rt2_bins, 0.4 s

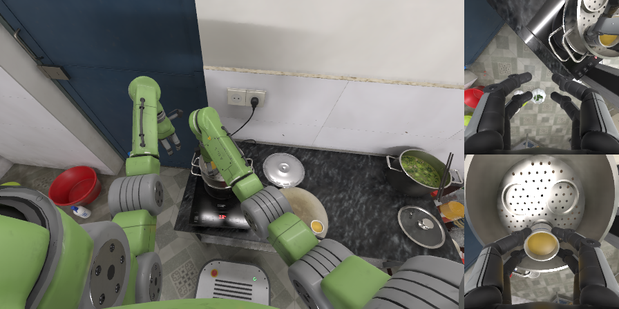R 493 141 1000, 0 0 -100, -89 -46 0, 30, tips 19 -23 146, 18 23 146, -18 26 146, -18 -26 146. L 522 307 1061, -5 -6 -100, -69 -72 8, 31, tips 18 24 147, 18 -24 147, -18 -23 146, -18 24 147. Base. Camera 105 11 1673, 55 7 -83, 12 -99 0

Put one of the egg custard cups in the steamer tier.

0 128 128 126 128 128 128 225 128 128 128 128 128 128 128 128 128 128 128 128 128 128 128 128 128 128 191 128 128 128 128 128 128 128 128 128 128 128 128 128 128 128
